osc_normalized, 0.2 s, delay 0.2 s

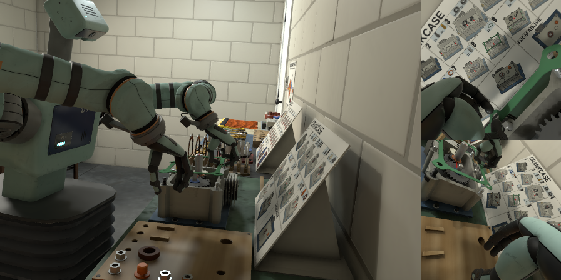R 482 -218 1015, 0 0 -100, 59 80 0, 30, tips 13 18 104, 17 60 105, 3 61 105. L 517 90 988, 0 1 -100, -99 -13 0, 5, tips 15 -25 90, 15 -49 91, 5 -36 56. Camera 741 -872 1241, -26 95 -18, 96 28 6

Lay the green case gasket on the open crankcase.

[0.000, 0.000, 0.000, 0.000, 0.000, 0.000, 0.27, 0.000, 0.000, 0.000, 0.000, 0.000, 0.000, 0.000, 0.000, 0.000, -0.004, 0.012, -0.037, 0.007, 0.035, -0.007, 0.95, 0.000, 0.000, 0.000, 0.000, 0.000, 0.000, 0.000, 0.000, 0.000]
